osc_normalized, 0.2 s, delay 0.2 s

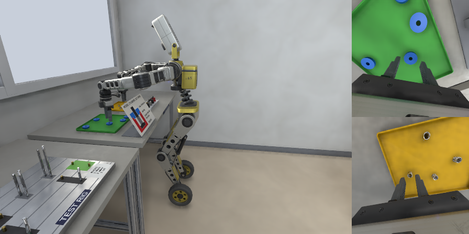R 504 -57 48, 0 0 -100, -3 100 0, 26. L 415 400 49, 0 0 -100, -70 71 0, 52. Base. Camera -151 1414 449, 12 -93 -34, -99 -13 0

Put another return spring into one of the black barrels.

[0.000, 0.000, -0.004, 0.000, 0.000, 0.000, 0.52, 0.000, 0.000, 0.000, 0.000, 0.000, 0.000, 0.05, 0.000, 0.000, 0.000]
